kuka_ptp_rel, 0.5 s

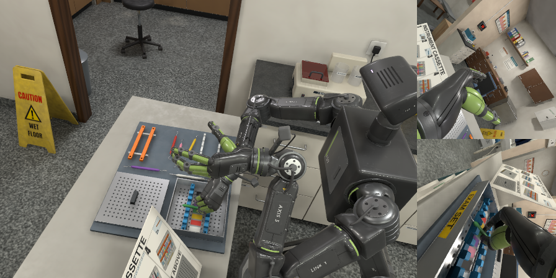R joints 68 19 -86 103 36 -51 -6, 487 85 917, 59 -2 -81, 3 100 0, 0, tips 15 36 124, 17 56 126, 6 46 62, -10 43 56, -22 42 51. L joints 63 33 -24 134 14 -97 135, 510 185 1333, 83 -56 3, -56 -82 10, 96, tips 15 12 123, 21 -106 124, 4 -106 125, -13 -107 122, -28 -104 102. Torso joints 442. Base. Camera 445 712 1839, 5 -72 -69, -98 -15 9

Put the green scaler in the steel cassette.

R: PTP_REL {A1 1.94, A2 -0.07, A3 1.14, A4 1.32, A5 2.06, A6 -2.34, A7 0.33}
R: GRIP(4.1)
R: SET_thumb({thumb_x -2.9, thumb_y -9.4, thumb_z 2.0})
R: SET_index({index_x -1.3, index_y 12.6, index_z 3.2})
